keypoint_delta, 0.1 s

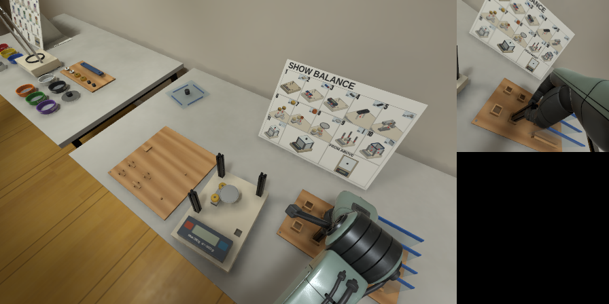R 235 541 182, 0 100 0, 66 0 75, 0, tips 20 42 148, 22 69 149, 8 53 80, -13 50 71. Base. Camera 661, -2 79 61, 100 3 0

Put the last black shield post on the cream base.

R500499500503500503497500497t501510497i502490497m500500497r500500498 B500500500
